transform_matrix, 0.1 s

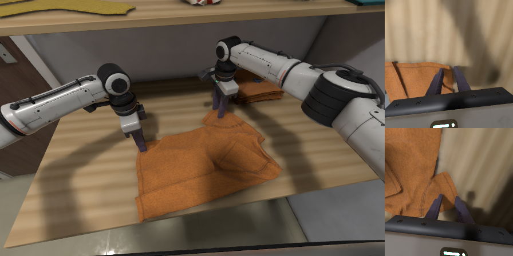R 620 -136 802, 0 0 -100, 96 29 0, 40. L 473 160 801, -5 -2 -100, 94 32 -6, 34. Base. Head -3 52. Camera 145 -4 1293, 62 -3 -78, -5 -100 0
right matrix: -0.290 0.957 0.001 0.620 0.957 0.290 -0.001 -0.136 -0.001 0.001 -1.000 0.802; gripper: 0.040
left matrix: -0.324 0.944 -0.054 0.473 0.946 0.324 -0.017 0.160 0.002 -0.057 -0.998 0.801; gripper: 0.034
base: 0.000 0.000 0.000
head: -0.052 0.901

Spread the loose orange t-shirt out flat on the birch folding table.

right matrix: -0.290 0.957 0.001 0.620 0.957 0.290 0.000 -0.136 -0.001 0.001 -1.000 0.798
left matrix: -0.324 0.944 -0.055 0.470 0.946 0.324 -0.016 0.160 0.002 -0.057 -0.998 0.796
